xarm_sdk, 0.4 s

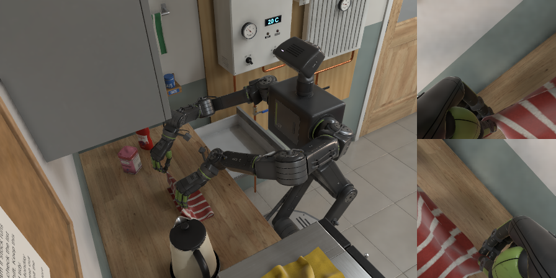R 611 -144 1053, -2 0 -100, 96 27 -2, 0, tips 17 46 121, 20 59 125, 4 56 123, -12 53 122, -28 55 109. L 615 60 1054, 31 0 -95, -95 3 -31, 0, tips 15 -41 125, 21 -51 126, 2 -49 126, -13 -47 122, -28 -49 109. Base. Camera 798 879 2002, -28 -73 -62, -90 43 -9
right.set_servo_cartesian([611.4, -144.1, 1053.3, -178.9, -0.3, 105.6])
right.set_gripper_position(0)
right.move_thumb(16.8, 46.5, 121.0)
right.move_index(20.2, 58.8, 125.0)
right.move_middle(4.5, 55.8, 123.3)
right.move_ring(-12.4, 53.2, 121.6)
right.move_little(-27.9, 55.2, 109.0)
left.set_servo_cartesian([614.7, 60.2, 1054.3, -161.9, 0.7, -91.3])
left.set_gripper_position(0)
left.move_thumb(14.9, -40.9, 125.3)
left.move_index(21.3, -51.2, 125.9)
left.move_middle(1.7, -49.1, 125.8)
left.move_ring(-12.7, -47.1, 122.0)
left.move_little(-27.7, -48.8, 109.1)
base.move(0.0, 0.0, 0.0)

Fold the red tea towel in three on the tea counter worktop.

right.set_servo_cartesian([629.5, -143.7, 1018.5, -179.8, -0.1, 104.6])
right.move_thumb(17.8, 60.8, 113.9)
right.move_index(19.7, 45.3, 119.8)
right.move_middle(3.9, 53.4, 122.0)
right.move_little(-27.9, 55.1, 109.0)
left.set_servo_cartesian([632.0, 60.1, 1019.3, -165.5, 0.7, -92.7])
left.move_thumb(18.9, -75.6, 108.4)
left.move_index(18.6, -31.4, 117.0)
left.move_middle(4.5, -39.5, 120.6)
left.move_ring(-12.7, -47.4, 121.8)
left.move_little(-27.5, -49.5, 109.1)
